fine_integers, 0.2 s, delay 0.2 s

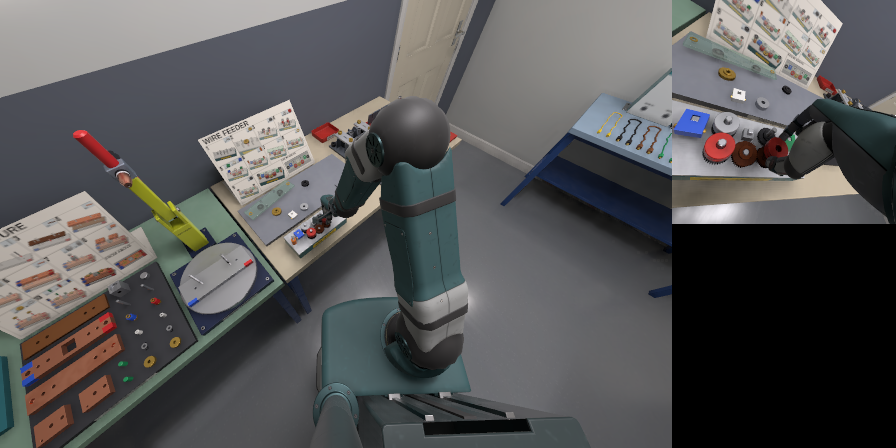R 497 195 97, -3 10 -99, 97 24 0, 18, tips 16 24 124, 16 69 125, 6 44 64. Base. Head -2 57. Camera 10 171 804, 54 -1 -84, -3 -100 0
49708,19497,9698,-18851,-24080,-900,1768,1561,2385,12399,1560,6910,12524,648,4395,6371,0,0,0,-270,9995

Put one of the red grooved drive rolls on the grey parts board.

51672,20137,11462,-18826,-24081,-905,267,1636,3611,12120,1727,5718,12260,648,4493,6304,-5,0,-3,-270,9995
